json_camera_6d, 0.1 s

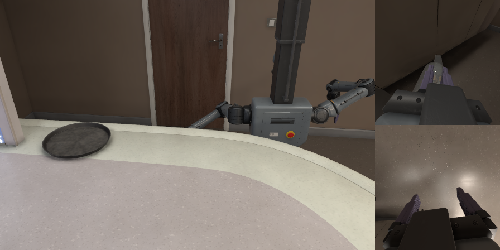R 1034 -27 2357, 2 88 48, 100 0 -4, 94. L -173 235 2200, -67 68 -30, -60 -25 76, 22. Base. Camera 1809, -2 -88 -48
{"right": {"position": [1.034, -0.027, 2.357], "rotation": [0.036, -0.479, 0.877, 0.999, 0.003, -0.040], "gripper": 0.094}, "left": {"position": [-0.173, 0.235, 2.200], "rotation": [-0.445, -0.686, -0.576, -0.597, -0.252, 0.762], "gripper": 0.022}, "base": [0.000, 0.000, 0.000]}

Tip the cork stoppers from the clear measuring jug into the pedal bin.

{"right": {"position": [1.034, -0.027, 2.358], "rotation": [0.036, -0.479, 0.877, 0.999, 0.004, -0.039], "gripper": 0.094}, "left": {"position": [-0.166, 0.238, 2.201], "rotation": [-0.345, -0.757, -0.556, -0.676, -0.211, 0.706], "gripper": 0.000}, "base": [0.000, 0.000, 0.000]}
